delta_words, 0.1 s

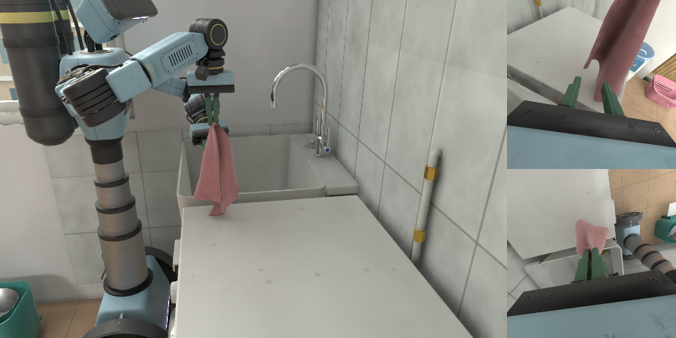R -105 281 966, 0 100 0, -99 0 -11, 4. L -105 425 1080, 37 50 -78, -90 0 -43, 38. Camera 1427, 0 40 92, 100 1 0

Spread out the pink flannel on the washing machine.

R right 0 tipaway 0 close 4 L close 1
